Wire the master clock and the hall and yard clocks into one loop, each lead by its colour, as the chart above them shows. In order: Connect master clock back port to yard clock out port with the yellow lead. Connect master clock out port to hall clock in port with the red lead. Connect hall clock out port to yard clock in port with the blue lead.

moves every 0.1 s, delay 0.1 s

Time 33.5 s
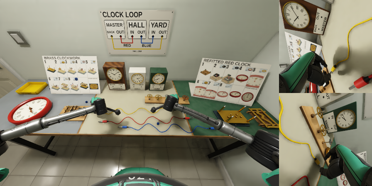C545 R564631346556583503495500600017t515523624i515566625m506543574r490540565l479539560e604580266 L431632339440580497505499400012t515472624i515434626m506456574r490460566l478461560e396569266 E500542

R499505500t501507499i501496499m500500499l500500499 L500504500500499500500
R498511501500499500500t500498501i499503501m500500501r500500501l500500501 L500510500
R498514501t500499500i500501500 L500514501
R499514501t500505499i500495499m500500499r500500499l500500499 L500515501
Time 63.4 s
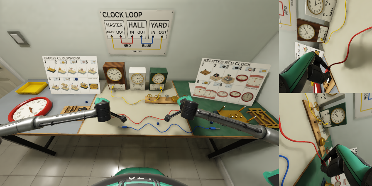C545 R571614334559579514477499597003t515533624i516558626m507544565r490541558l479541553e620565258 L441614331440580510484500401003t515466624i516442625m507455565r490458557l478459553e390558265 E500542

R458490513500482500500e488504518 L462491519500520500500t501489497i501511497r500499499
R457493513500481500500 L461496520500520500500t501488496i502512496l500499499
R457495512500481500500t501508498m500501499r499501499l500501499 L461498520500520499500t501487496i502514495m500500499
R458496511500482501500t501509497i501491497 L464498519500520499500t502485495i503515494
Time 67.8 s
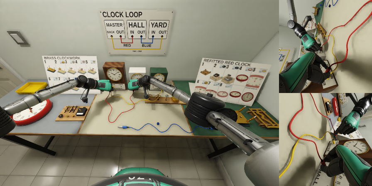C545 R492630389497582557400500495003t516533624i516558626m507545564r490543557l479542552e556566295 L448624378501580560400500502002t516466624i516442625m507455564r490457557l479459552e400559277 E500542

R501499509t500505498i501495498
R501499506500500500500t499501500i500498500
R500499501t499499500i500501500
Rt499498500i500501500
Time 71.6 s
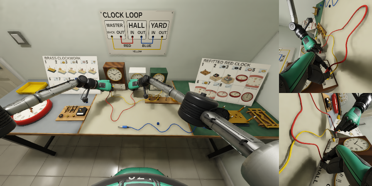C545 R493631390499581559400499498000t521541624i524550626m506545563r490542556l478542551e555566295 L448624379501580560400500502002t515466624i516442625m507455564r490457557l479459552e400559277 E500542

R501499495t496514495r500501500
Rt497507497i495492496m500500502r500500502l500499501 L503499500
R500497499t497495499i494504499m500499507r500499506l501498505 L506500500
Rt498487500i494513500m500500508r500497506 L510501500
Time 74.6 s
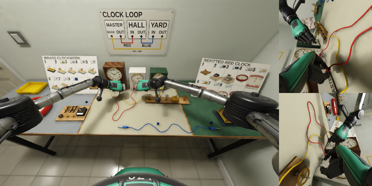C545 R510623378500580560400500501012t515528624i515566626m506543574r490540566l479539559e588561291 L465630385501582557400500502002t515466624i516442625m507455564r490457557l479459552e413562286 E500542

L500500506
L500500507
hold
hold
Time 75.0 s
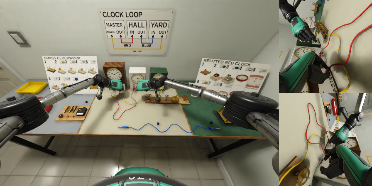C545 R510623378500580560400500501012t515528624i515566626m506543574r490540566l479539559e588561291 L465630387501582557400500502002t515466624i516442625m507455564r490457557l479459552e416562288 E500542

hold
L500499504
L501499509
L501499510
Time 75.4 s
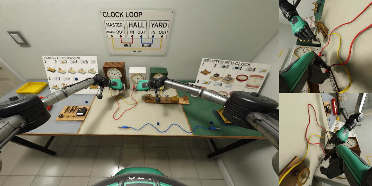C545 R510623378500580560400500501012t515528624i515566626m506543574r490540566l479539559e588561291 L466630389501582557400500502002t516466624i516442625m507455564r490457557l479459552e418563289 E500542

L500499508t501495499i501505499
Lt499499500i500502500
R500500501 Lt499501500i500499500
L499501502t498502500i499498500
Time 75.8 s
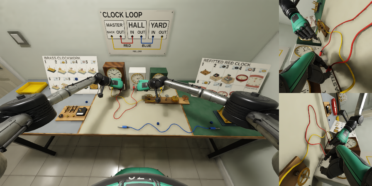C545 R510623378500580560400500501012t515528624i515566626m506543574r490540566l479539559e588561291 L466630391501582557400500502003t516466624i516442626m507455564r490457557l479459552e420563290 E500542

Lt499503500i500497500
hold
hold
Li500499500
Li499498500m500501505r500502503l500501502
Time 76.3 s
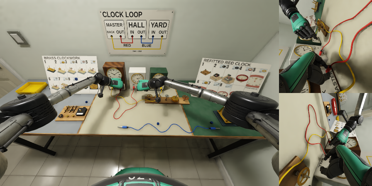C545 R510623378500580560400500501012t515528624i515566626m506543574r490540566l479539559e588561291 L465630391501582557400500502007t515469624i516439626m507455564r490457557l479459552e421563290 E500542

Lm500500504r500501503l500502505
L500499499m500500505r500503504
Lm500499504r500501505
Lr500501505l500499503
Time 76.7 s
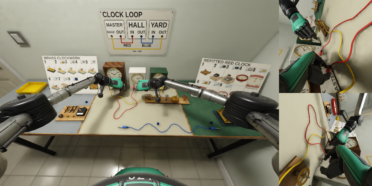C545 R510623378500580560400500501012t515528624i515566626m506543574r490540566l479539559e588561291 L465630390501582557400500502008t515469624i515437626m507456570r490460562l478461557e420563290 E500542

Ll501500502
Lm499500502
L499500496r500500501l500500501
L499502488l500500501
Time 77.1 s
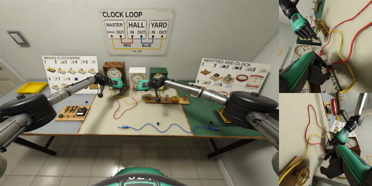C545 R510623378500580560400500501012t515528624i515566626m506543574r490540566l479539559e588561291 L465630390501582557400500502008t515469624i515437626m506455572r490460565l479461559e420563289 E500542

L498503482m500501501
L498502481
L499501485t500496501i501506500m500501502e485495493
L500501492500500500500e492496497
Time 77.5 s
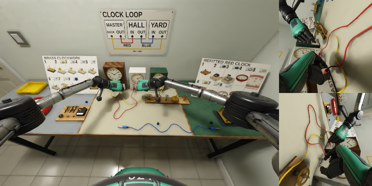C545 R510623378500580560400500501012t515528624i515566626m506543574r490540566l479539559e588561291 L465631383501582557400500502007t515468624i515438626m506456574r490460566l479461559e412562285 E500542

Lt500496500i501507500m500500501
Lt500494500i501507500
Lt500494500i501506500
L500499500i501507499
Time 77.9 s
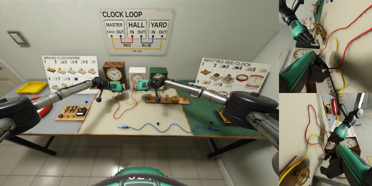C545 R510623378500580560400500501012t515528624i515566626m506543574r490540566l479539559e588561291 L465631382501582558400500502000t515462625i516445627m506457574r490460566l479461559e411562285 E500542

Lt500494500i500503499
Lt500492499i500503499
L500500503t500493498i501508498m500500499
L500500508t501490496i502514496m500500497r500500498l500500498
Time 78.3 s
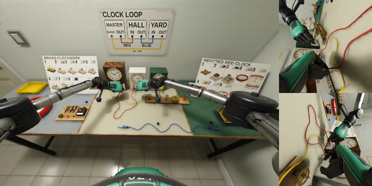C545 R510622378500580560400500501012t515528624i515566626m506543574r490540566l479539559e588561291 L465631383501582557400500502000t515459625i516444627m506456574r490460566l479461559e411562285 E500542

L500499513t501489495i503517494r500500497l501500497
L500498517t501486494i503517494m500500497
L499500517t501484494i503517494m500500497r500500497l501499497
L498500518t500482494i502518493m500500497r500500497
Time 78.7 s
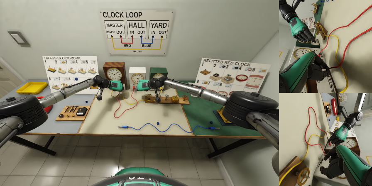C545 R510622378500580561400500501012t515528624i515566626m506543574r490540566l479539559e588561292 L465631387501582557400500502000t518461625i520446627m506456571r490460562l479461556e416563289 E500542

L498500518m500500497l500500498
L500501516m500500497r500500497l500500498
L500501513i491514494m500500497l500500498
Lm500500497r500499497l500499498
